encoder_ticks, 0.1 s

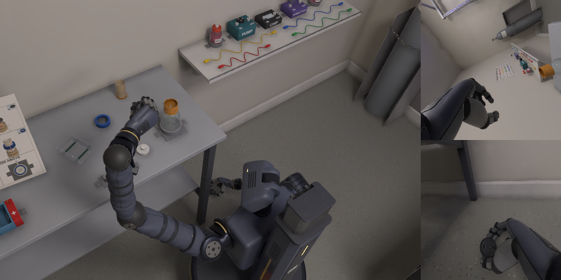R joints 12 26 -36 57 -74 17 150, 511 -189 31, 7 63 -77, 99 -10 1, 42, tips 15 18 125, 24 74 125, 6 75 125, -10 41 59, -21 41 54. L joints 140 41 -39 56 107 -87 -74, 391 287 1145, 95 -29 -14, 26 94 -23, 9, tips 15 -29 125, 15 -64 125, 7 -43 74, -10 -40 66, -21 -39 60. Torso joints 148. Base. Camera -382 665 2063, 47 -41 -78, -58 -81 8
2181,2346,1644,2693,1206,2243,3750,42,15,18,125,24,74,125,6,75,125,-10,41,59,-21,41,54,3637,2520,1606,2685,3269,1053,1205,9,15,-29,125,15,-64,125,7,-43,74,-10,-40,66,-21,-39,60,148,0,0,2048

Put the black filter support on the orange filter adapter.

2195,2406,1585,2763,1177,2244,3830,27,15,24,124,24,72,125,6,71,124,-11,42,58,-21,41,53,3636,2520,1606,2686,3269,1053,1206,10,15,-29,125,15,-64,125,7,-43,74,-10,-40,66,-21,-39,60,148,0,0,2048
